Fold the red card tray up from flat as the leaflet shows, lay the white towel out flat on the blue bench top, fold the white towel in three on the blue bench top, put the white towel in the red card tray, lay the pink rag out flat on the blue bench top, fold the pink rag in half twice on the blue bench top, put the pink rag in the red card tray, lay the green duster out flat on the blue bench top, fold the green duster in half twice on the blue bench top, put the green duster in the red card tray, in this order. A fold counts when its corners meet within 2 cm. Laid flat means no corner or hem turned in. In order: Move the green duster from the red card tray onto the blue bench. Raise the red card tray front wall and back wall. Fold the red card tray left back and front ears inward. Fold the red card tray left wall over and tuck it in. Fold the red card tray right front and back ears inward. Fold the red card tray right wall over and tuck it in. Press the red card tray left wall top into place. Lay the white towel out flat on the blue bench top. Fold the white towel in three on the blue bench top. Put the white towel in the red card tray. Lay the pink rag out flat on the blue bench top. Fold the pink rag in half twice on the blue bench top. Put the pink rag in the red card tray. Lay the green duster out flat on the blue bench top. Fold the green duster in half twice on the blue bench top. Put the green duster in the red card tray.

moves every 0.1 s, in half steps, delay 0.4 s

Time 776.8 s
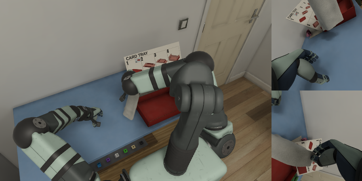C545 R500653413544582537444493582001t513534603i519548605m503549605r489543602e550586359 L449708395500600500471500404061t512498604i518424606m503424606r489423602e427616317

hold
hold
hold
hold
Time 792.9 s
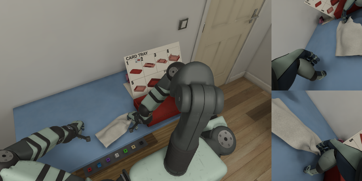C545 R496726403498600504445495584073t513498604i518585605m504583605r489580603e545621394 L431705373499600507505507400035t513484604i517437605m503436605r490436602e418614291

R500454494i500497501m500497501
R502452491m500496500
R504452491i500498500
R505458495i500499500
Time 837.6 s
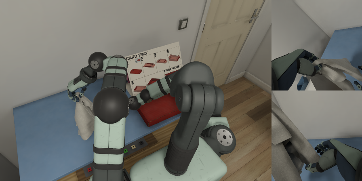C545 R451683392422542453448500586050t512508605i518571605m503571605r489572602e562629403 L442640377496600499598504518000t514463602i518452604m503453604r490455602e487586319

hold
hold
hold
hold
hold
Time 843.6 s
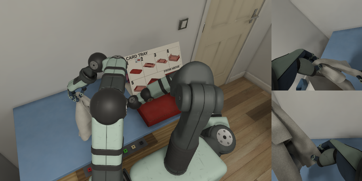C545 R453682392425546453447500585000t514536602i519548605m504548605r489543603e564626402 L442640378497600501600503509000t514463602i518452604m503453604r490455602e484584315

R520486505509496487500t501514494 L500506502506532500500e454490466
R524484504509496485500 L502508501506532500500e444496473
R528482505512498483500 L502510500504532499500e438502476
R530482505514498480500 L504514499501532498500e439508480
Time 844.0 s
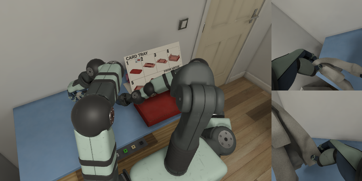C545 R459679394430555454445500584000t514536603i518548605m504547605r489542603e568619400 L443642378498600506599503485000t514463602i518452604m503453604r490455602e477580305

R532482502515496478500 L504514501500534498500e440512484
R533480502517496477500 L504514501500534498500e441516486
R532480504517498477500 L504516499500534498500e439520486
R532480504515498478500 L506518499500534500500e439524486
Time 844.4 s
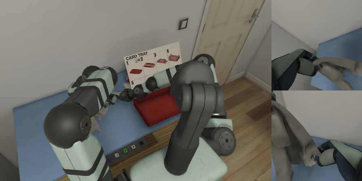C545 R465676396439567458443500582000t514536603i518548605m504547605r489542603e571611396 L443644379500600509592503462000t514463602i518452604m503453604r490455602e465580299

R532478502515498478500 L506516499500534500500e439526488
R532478502517498477500 L504516499500532498500e444528489
R530476503518498475500 L506516499498530500500
R525472502518500475500 L508516498497528503500
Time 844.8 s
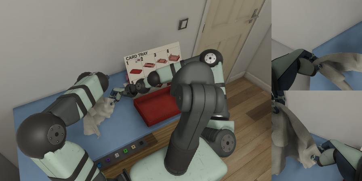C545 R472672398453581466442500581000t514536603i518548605m504547605r489542603e573602389 L444648379503600508579502439000t514463602i518452604m503453604r490455602e451584296

R523470500518500475500 L508518498497528503500
R522474499518500475500 L508518500497526503500
R520474499520500472500 L508518498497526505500
R520472499520500472500 L510516498497526505500
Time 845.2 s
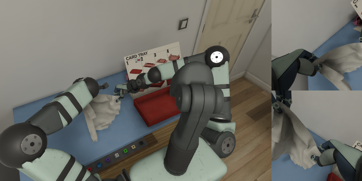C545 R479668399469592477441500581000t514536603i518548605m504548605r489542603e573593381 L445652379504600505563502422000t514463602i518452604m503453604r490455602e443589293

R520472497518500475500 L510516498497526503500
R518474498517500477500 L511516495495524503500
R512482499513500484500 L507512496497516503500
Le491508504
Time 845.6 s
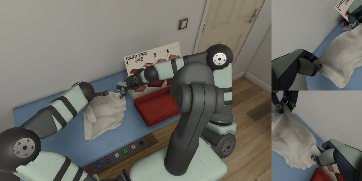C545 R484662400488599491441500581000t514536603i518548605m504548605r489542603e568586370 L447656379502600502546501411000t514463602i518452604m503453604r490455602e439591292

hold
hold
hold
hold
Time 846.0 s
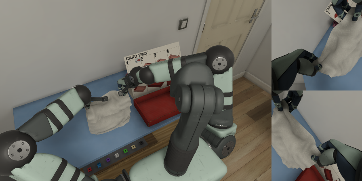C545 R486658400500600500441500581000t514536603i518548605m504548605r489542603e565583363 L448659379500600500535500406000t514463602i518452604m503453604r490455602e437593292

R503498497 L505496497
R506500499 L506496499
hold
hold
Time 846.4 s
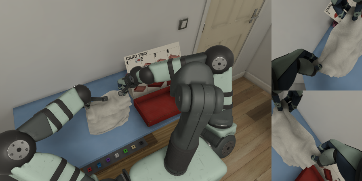C545 R487659400500600500441500581000t514536603i518548605m504548605r489542603e565583363 L448658379500600500535500406000t514463602i518452604m503453604r490455602e437593292

hold
hold
hold
hold
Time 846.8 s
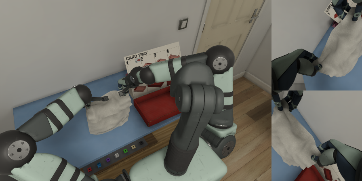C545 R487659400500600500441500581000t514536603i518548605m504548605r489542603e565583363 L448658379500600500535500406000t514463602i518452604m503453604r490455602e437593292

hold
hold
hold
hold
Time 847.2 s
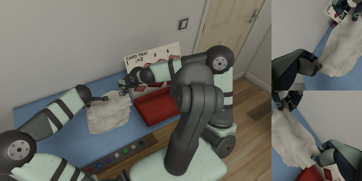C545 R487659400500600500441500581000t514536603i518548605m504548605r489542603e565583363 L448658379500600500535500406000t514463602i518452604m503453604r490455602e437593292

hold
hold
hold
hold
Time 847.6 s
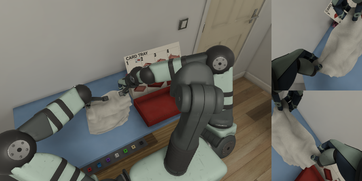C545 R487659400500600500441500581000t514536603i518548605m504548605r489542603e565583363 L448658379500600500535500406000t514463602i518452604m503453604r490455602e437593292

hold
hold
hold
hold
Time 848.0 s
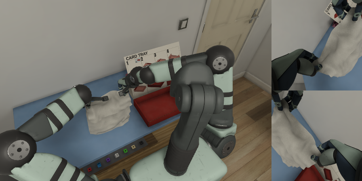C545 R487659400500600500441500581000t514536603i518548605m504548605r489542603e565583363 L448658379500600500535500406000t514463602i518452604m503453604r490455602e437593292

hold
R505498495498500499500 L505498495498500500500
R519498477492500494500 L513498476491498498500
R533498459485502489500 L522498455484498494500
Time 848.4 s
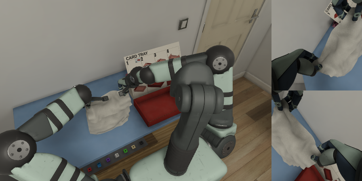C545 R487659400500600500441500581000t514536603i518548605m504548605r489542603e565583363 L448658379500600500535500406000t514463602i518452604m503453604r490455602e437593292

R537498450483502488500e517498504 L528500446480498493500
R534500448482502486500e517504516 L531502445477498491500e499500494
R535506450482502486500 L530504445477498491500e489508499
R531510453483500488500 L528506448480500493500e483514498
R529508451483500488500e511508518 L528508446480500493500e483514498
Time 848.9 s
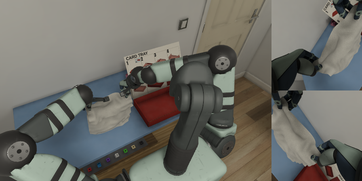C545 R491659394505600492442509581000t514536603i518548605m504548605r489542603e568582362 L451658373503600492536491407000t514463602i518452604m503453604r490455602e438591289

R528508448483500488500 L525508444480500493500
R527512452483500488500 L525510450480500493500
R524516457483500488500 L527512458482500492500
R519522468490500492500 L521520470488500495500
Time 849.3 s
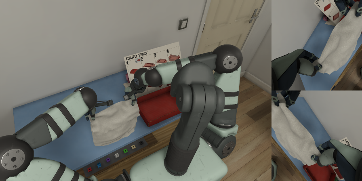C545 R499660383515597479444525579000t514535603i518548605m504548605r489542603e572583365 L457659360509597476535474410000t513463602i518452604m503453604r490455602e435593288

R512528481r500499500e496508517 L512528481
R506532490 L505534488
R503534495 L505538495
R501536498 L504538499
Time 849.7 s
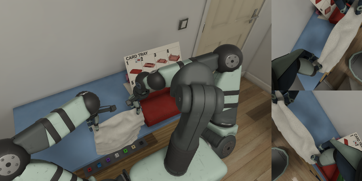C545 R504663372523592467447540575000t514535603i518548605m504547605r489542603e572584367 L463662350514592463533460415000t513463602i518452604m503453604r490455602e435594287

R502536500 L504536499
R500532502 L502534501
R499526504 L498530507
R494518510502500501500 L491522513504500501500
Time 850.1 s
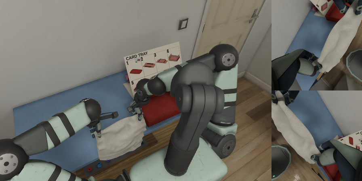C545 R505671371523592467447540575000t514535603i518548605m504547605r489541603e570586371 L464670348515591462533459415000t513463602i518452604m503453604r490455602e433596289

R492512517505500505500 L488512519507500502500
R489506523508500506500 L486504526509500504500
R487502530508500506500 L485502531509500504500
R485500533508500506500 L485498533509500504500e496510517
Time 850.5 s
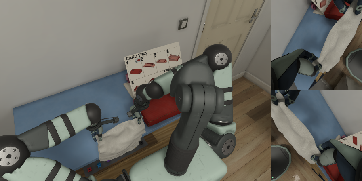C545 R505677372523592467447540575000t514535603i518548605m504547605r489541603e567588373 L463677349515591462533459415000t513463602i518452604m503453604r490455602e431598293

R485500533508500506500 L484496535509500504500
R485500533507500504500 L484500533509500504500
R485500533507500504500 L484502533509500504500
R485500531508500506500m500494497 L485500531509500504500
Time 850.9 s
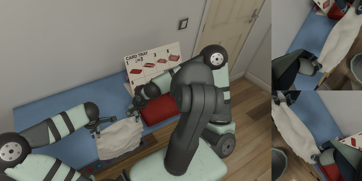C545 R501679378519594472446534577000t514535603i518548605m504547605r489541603e565589374 L459679356513594468534466413000t513463602i518452604m503453604r490455602e430599296

R485500531510500506500 L486500528509500504500e505498511
R485500529510500506500 L488502526509500504500
R485502529508500506500 L488502526512500505500
R484502527508500508500 L488504526511500503500
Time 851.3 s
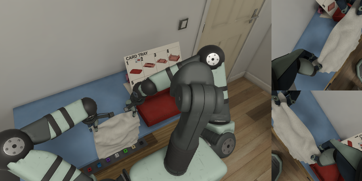C545 R497679385516596477444528578000t514535603i518548605m504547605r489541603e563590375 L455679364510596474535472411000t513463602i518452604m503453604r490455602e430600298

R486504526510500508500 L488504526509500504500
R486506528510500506500 L486504526509500504500
R486506526510500506500 L486502528512500505500
R488504526508500506500 L485502529512500505500
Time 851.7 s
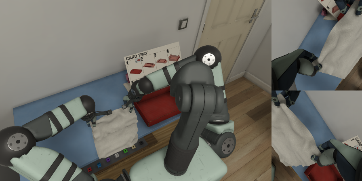C545 R493680392512598483443520580000t514535603i518548605m503547605r489541603e561591376 L452680370507598482536480409000t513463602i518452604m503453604r490455602e430601300

R488504526508500508500 L485504529509500504500
R488506526510500508500 L488504528509500504500
R488506528510500506500 L488506528511500503500
R488506526508500506500 L488508526511500503500
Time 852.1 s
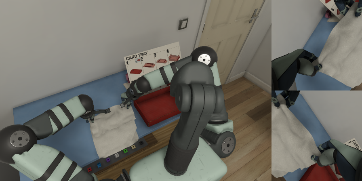C545 R489681399507599491442512581000t514535603i518548605m503547605r489541603e559593377 L448681377504599489536488408000t513463602i518452604m503453604r490455602e430602302

R489506521508500506500 L487508524509500504500
R490510519507500504500i499487495 L490510519507500504500
R490514517505500505500 L494512516507500502500
R493516514505500503500 L493514514
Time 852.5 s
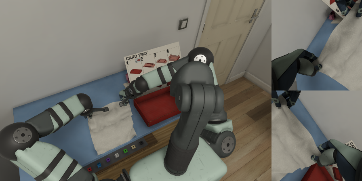C545 R486682406502600497442504581000t514536603i518548605m503547605r489541603e557595379 L445682384502600496536496407000t513463602i518452604m503453604r490455602e429604305

R495516514505500503500 L493516512504500501500
R495518514503500503500 L492516510505500503500
R493518514503500503500 L493518512505500503500
R493516514505500503500 L495518514505500503500
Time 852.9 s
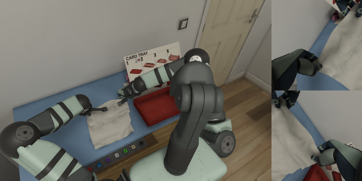C545 R483685410499600502442498581000t513536603i517548606m503547605r489541603e554597381 L442685388499600502536502407000t513463602i518452604m503453604r490455602e428607308

R497516511505500503500 L497514513504500501500
R500508506 L500508508
hold
R501498498
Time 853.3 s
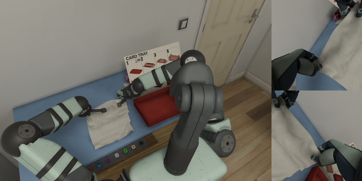C545 R481689414497600504442495581000t513536603i517548606m503547605r489541603e552600383 L440689391498600505536505407000t513463601i518452604m503453604r490455602e427609310

hold
hold
R502500500
hold
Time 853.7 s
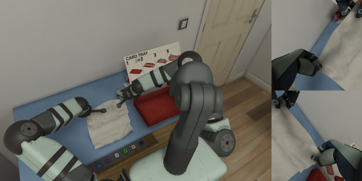C545 R481691415496600506442493581000t513536603i517548606m503547605r489541603e551601383 L440691393498600506536506407000t513463601i518452604m503453604r490455602e427610311

hold
hold
hold
hold
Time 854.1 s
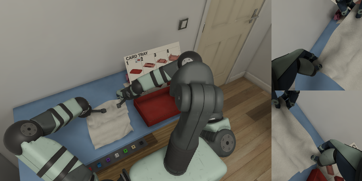C545 R481691415496600506442493581000t513536603i517548606m503547605r489541603e551601384 L440691393498600506536506407000t513463601i518452604m503453604r490455602e427610311

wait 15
R499506504 L500506502
R498512509 L498514507
R498516509 L494516510
R498516509 L494516510e495518512
R498516507 L498516509
R498514507 L498514507
R499516504 L497516505
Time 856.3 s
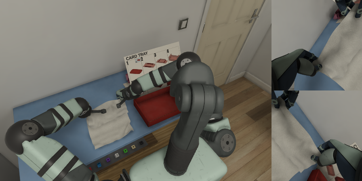C545 R480694417496600506442493581000t513536603i517548606m503547605r489541603e550603385 L439693395498600506536506407000t513463601i518452604m503453604r490455602e427612313

R499518504 L499518504
R499518504 L499518504
R501518504 L501516504
R502510501 L502508501
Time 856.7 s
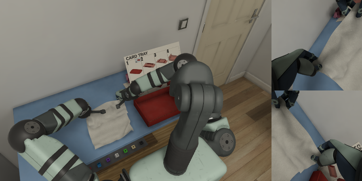C545 R479698418496600506442493581000t513536603i517548606m503547605r489541603e548606386 L437697396498600506536506407000t513463601i518452604m503453604r490455602e426615315

L502502500
hold
hold
hold
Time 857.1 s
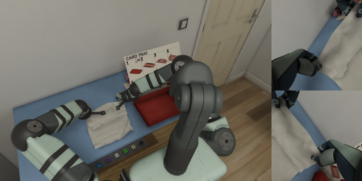C545 R478701419496600506442493581000t513536603i517548606m503547605r489541603e547608387 L437701398498600506536506407000t513463601i518452604m503453604r490455602e426617316

R501502498 L503500497
R504510493 L504508493
R507516486 L507514486
R513512478 L512512481502500501500
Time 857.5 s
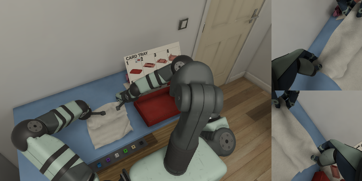C545 R479701419496600506442493581000t513536603i517548606m503547605r489541603e547608387 L437701398498600506536506407000t513463601i518452604m503453604r490455602e426617316

R516504475502500501500 L515504476505500503500
R516500473505500503500 L517500471505500503500
R516500473505500503500 L517502471504500501500
R516504473505500503500 L518504473505500503500
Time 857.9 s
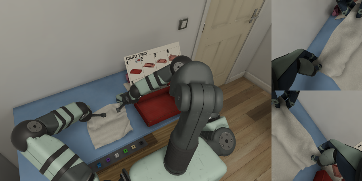C545 R480704417496600506442493581000t513536603i517548606m503547605r489541603e546609387 L438704395498600507536507407000t513463601i518452604m503453604r490455602e425618316

R518508473505500505500 L518506473505500503500
R519508470505500505500 L517508469507500502500e490510492
R519506468505500505500 L517508469507500502500
R515508471505500503500 L516510473505500503500
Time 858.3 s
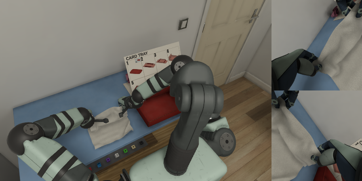C545 R483704411494599509442489581000t513536603i517548606m503547605r489541603e546607386 L441704389496599510536511407000t513463601i518452604m503453604r490455602e424617314

R511512477503500503500 L513514478504500501500
R512514481503500503500 L512514481504500501500
R512514483504500501500 L512514483504500501500
R514514480504500501500 L512514481505500503500
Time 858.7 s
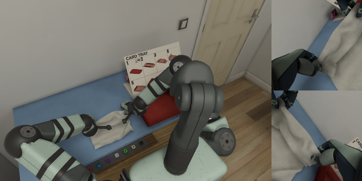C545 R486706405490599513443483580000t513536603i517548606m503547605r489541603e544607385 L445706383494599515536516408000t513463601i518452604m503453604r490455602e423618312

R514512480503500503500 L511514479505500503500
R511518479505500503500 L515518478505500503500
R511524477505500505500 L517522477505500503500
R515526478505502505500 L515524478507500502500
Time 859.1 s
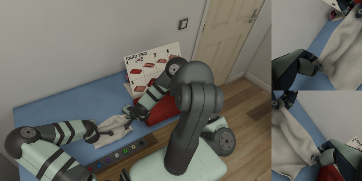C545 R488710402489598516443480580000t513536603i517548606m503547605r489541603e540608383 L447710380493598518536520409000t513463601i518452604m503453604r490455602e422620312

R517526479507502502500 L514524480507500502500
R514526480507500502500e465538492 L510526483507500502500
R509524485505500505500 L509524487507500502500
R508524490505500505500e474544502 L510524491507500502500
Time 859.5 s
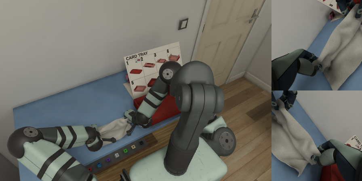C545 R490714397486597519444476579000t513536603i517548606m503547605r489541603e533613381 L449715375491597522535524410000t513463601i518452604m503453604r490455602e421624314

R508522490507500504500e476546502 L510520491505500503500
R506514492 L506510492
L505502497502500500500
hold
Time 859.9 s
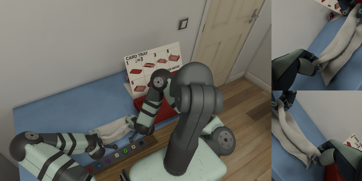C545 R492720394483596524445471578000t513536603i517548606m503547605r489541603e526621380 L451720372489596527535529411000t513463601i518452604m503453604r490455602e418631314

L502498500
hold
hold
hold
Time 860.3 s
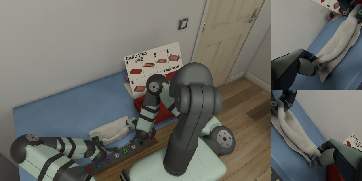C545 R493722393482595526445469578000t513536603i517548606m503547605r489541603e524625379 L451722371489595529535531411000t513463601i518452604m503453604r490455602e418633314

hold
hold
hold
L502500501
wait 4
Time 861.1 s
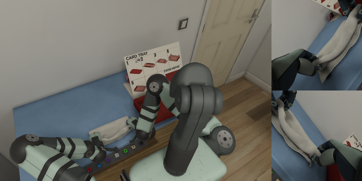C545 R493722394482595526445469578000t513536603i517548606m503547605r489541603e524625379 L451722372489595529535531411000t513463601i518452604m503453604r490455602e418633314

hold
R501504498496500499500 L503502497496500499500e495508497
R501508496493500496500 L503504497493500498500i499509497
R505506495492500494500t501509496i500491496m500496498r500502500 L505504495491500498500t501494498i499507498m500501500r500499500
R506500492493500496500t500501500i501496499m500499500r500506500 L506502492491500498500t500503501i500501500m500498501r500495500
R508496490493500496500t499491502i501504500m500505500r500511500 L508498490491500496500t500513503i500494501m500492502r500493499
R509498487493500496500t499493502i501502500m500502500r500507500 L508498490491500496500t500510503i500497501m500496501r500494500e503496503
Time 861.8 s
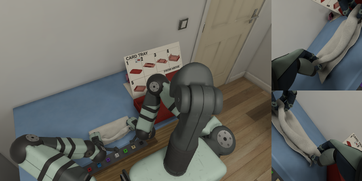C545 R492722393483596524445471578000t513536603i517548606m503547605r489541603e525624381 L451723371490596527535529411000t513463601i518452604m503453604r490455602e417634314

R507498488493500496500t499490502i500506500m500506500r500507500 L508500490491500498500t500512502i500494501m500494501r500493500
R505498488493500496500t500497500i500501500m500501500r500501500 L508500490491500498500t500503501i500499500m500499500r500497500
R505498488492500494500t500496500i500504500m500504500r500504500 L508498492493500498500t500504500i500496500m500496500r500495500
R507500488492500494500t500500499i500501500m501500500r500501500 L508498492493500496500t499500500i500499500m500500499r500499500
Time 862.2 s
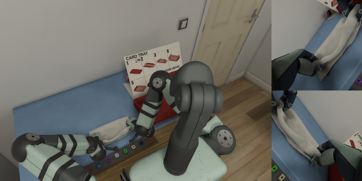C545 R493723392487597518444478580004t513532604i518549605m503549605r489548602e528622382 L452723370492598520536522409007t513469603i518449605m503448605r490450602e418633315

R509500487493500496500t500497500i500504500m500504500r500504500 L509498487491500496500t500503500i500496500m500497500r500496500
R509500485493500496500t500499500i500501500m500501500r500501500 L510498483491500498500t500501500i500499500m500499500r500499500
R509500485492500494500t500495500i500504500m500504500r500504500 L512498483491500498500t500504500i500496500m500496500r500496500
R509498487492500494500t500493500i500506500m500507500r500507500 L511496485491500498500t500507500i500494500m500494500r500494500
